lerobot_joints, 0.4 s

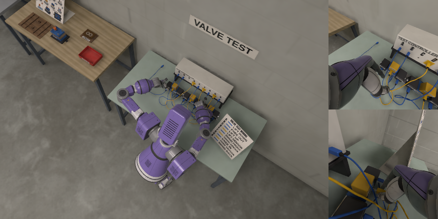R joints 88 -9 -86 47 42 -95 142, 585 41 105, 22 18 -96, 19 -97 -13, 2, tips 16 34 124, 17 57 125, 6 45 63, -10 43 56. L joints 92 98 -79 116 76 -61 103, 421 423 244, 30 -54 -79, -38 -82 42, 15, tips 15 -26 124, 15 -68 126, 6 -44 74, -10 -40 66. Torso joints 495. Base. Camera -331 -359 2198, 28 30 -91, 77 -64 2
{"right_j1.pos": 88.3, "right_j2.pos": -8.9, "right_j3.pos": -85.9, "right_j4.pos": 47.0, "right_j5.pos": 42.1, "right_j6.pos": -95.4, "right_j7.pos": 141.6, "right_grip.pos": 2, "right_thumb_x.pos": 16.0, "right_thumb_y.pos": 33.9, "right_thumb_z.pos": 123.8, "right_index_x.pos": 16.7, "right_index_y.pos": 56.9, "right_index_z.pos": 125.2, "right_middle_x.pos": 6.3, "right_middle_y.pos": 44.6, "right_middle_z.pos": 63.4, "right_ring_x.pos": -9.8, "right_ring_y.pos": 43.2, "right_ring_z.pos": 55.6, "left_j1.pos": 92.2, "left_j2.pos": 97.8, "left_j3.pos": -78.9, "left_j4.pos": 115.7, "left_j5.pos": 76.4, "left_j6.pos": -60.6, "left_j7.pos": 103.1, "left_grip.pos": 15, "left_thumb_x.pos": 14.8, "left_thumb_y.pos": -26.3, "left_thumb_z.pos": 124.1, "left_index_x.pos": 15.3, "left_index_y.pos": -67.8, "left_index_z.pos": 125.6, "left_middle_x.pos": 6.1, "left_middle_y.pos": -43.9, "left_middle_z.pos": 73.6, "left_ring_x.pos": -9.8, "left_ring_y.pos": -40.2, "left_ring_z.pos": 65.6, "t1.pos": 494.6, "forward.pos": 0.0, "left.pos": 0.0, "turn_left.pos": 0.0}

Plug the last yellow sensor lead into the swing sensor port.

{"right_j1.pos": 88.4, "right_j2.pos": -9.3, "right_j3.pos": -85.5, "right_j4.pos": 46.7, "right_j5.pos": 42.0, "right_j6.pos": -96.0, "right_j7.pos": 143.0, "right_grip.pos": 0, "right_thumb_x.pos": 18.5, "right_thumb_y.pos": 54.9, "right_thumb_z.pos": 115.7, "right_index_x.pos": 19.9, "right_index_y.pos": 35.8, "right_index_z.pos": 115.8, "right_middle_x.pos": 6.3, "right_middle_y.pos": 44.6, "right_middle_z.pos": 63.2, "right_ring_x.pos": -9.8, "right_ring_y.pos": 43.3, "right_ring_z.pos": 55.7, "left_j1.pos": 92.2, "left_j2.pos": 97.8, "left_j3.pos": -78.9, "left_j4.pos": 115.7, "left_j5.pos": 76.4, "left_j6.pos": -60.6, "left_j7.pos": 103.1, "left_grip.pos": 15, "left_thumb_x.pos": 14.8, "left_thumb_y.pos": -26.5, "left_thumb_z.pos": 124.8, "left_index_x.pos": 14.3, "left_index_y.pos": -67.4, "left_index_z.pos": 125.1, "left_middle_x.pos": 5.7, "left_middle_y.pos": -44.2, "left_middle_z.pos": 73.3, "left_ring_x.pos": -9.8, "left_ring_y.pos": -40.2, "left_ring_z.pos": 65.7, "t1.pos": 494.6, "forward.pos": 0.1, "left.pos": -0.2, "turn_left.pos": 0.0}
